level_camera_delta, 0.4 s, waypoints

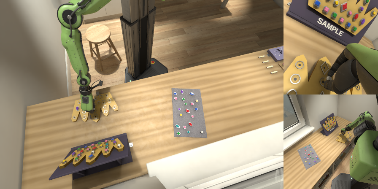R -302 835 285, -5 100 3, -4 3 -100, 3, tips 15 35 124, 15 61 125, 7 44 63, -10 42 56. Base. Camera 882, 0 91 42, 100 0 0

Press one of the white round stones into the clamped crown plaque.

R501516500497499498497t501510497i502491497m500500500r500499500 B500500500
